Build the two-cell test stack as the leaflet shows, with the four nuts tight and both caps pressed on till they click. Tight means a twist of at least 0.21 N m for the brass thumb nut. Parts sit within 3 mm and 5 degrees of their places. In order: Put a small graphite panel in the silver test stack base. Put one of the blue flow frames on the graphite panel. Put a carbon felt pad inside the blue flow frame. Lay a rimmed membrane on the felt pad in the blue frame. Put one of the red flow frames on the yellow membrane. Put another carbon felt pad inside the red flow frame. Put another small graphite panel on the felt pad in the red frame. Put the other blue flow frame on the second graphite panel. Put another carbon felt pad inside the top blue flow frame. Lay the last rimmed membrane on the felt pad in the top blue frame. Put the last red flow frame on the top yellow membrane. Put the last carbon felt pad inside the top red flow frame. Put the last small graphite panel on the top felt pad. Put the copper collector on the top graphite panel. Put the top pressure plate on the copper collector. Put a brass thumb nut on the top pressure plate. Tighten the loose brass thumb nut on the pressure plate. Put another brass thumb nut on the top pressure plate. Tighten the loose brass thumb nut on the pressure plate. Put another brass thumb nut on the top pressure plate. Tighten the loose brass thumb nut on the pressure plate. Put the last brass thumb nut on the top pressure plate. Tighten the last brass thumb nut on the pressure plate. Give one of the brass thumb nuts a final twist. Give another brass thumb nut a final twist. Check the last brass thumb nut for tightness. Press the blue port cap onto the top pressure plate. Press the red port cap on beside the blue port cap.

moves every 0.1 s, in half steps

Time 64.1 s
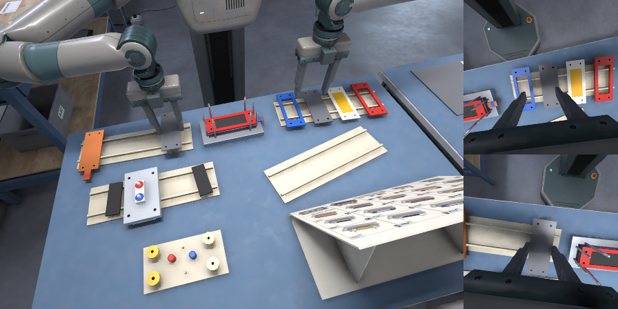C555 R446638371500600500598500518057e362578376 L554633398500600500599500516076e633562428

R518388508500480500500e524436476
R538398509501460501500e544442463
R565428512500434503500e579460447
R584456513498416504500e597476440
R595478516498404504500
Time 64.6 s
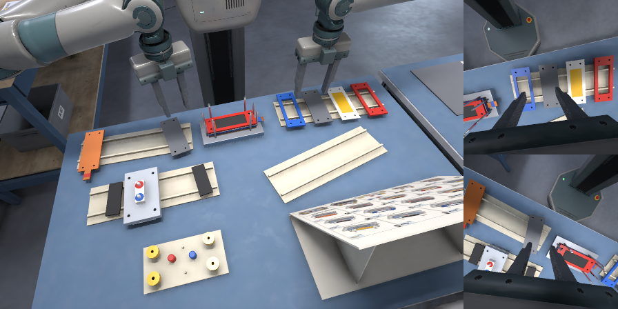C555 R458621373499600499583501556047e373567368 L554633398500600500599500516076e633562428

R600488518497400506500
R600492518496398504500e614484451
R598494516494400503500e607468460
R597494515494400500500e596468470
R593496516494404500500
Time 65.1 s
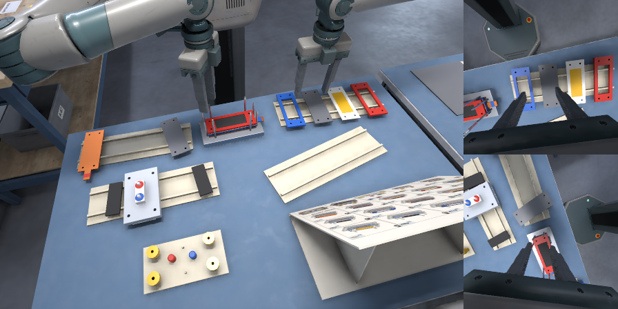C555 R479620377498600495522506597047e397562357 L554633398500600500599500516076e633561428

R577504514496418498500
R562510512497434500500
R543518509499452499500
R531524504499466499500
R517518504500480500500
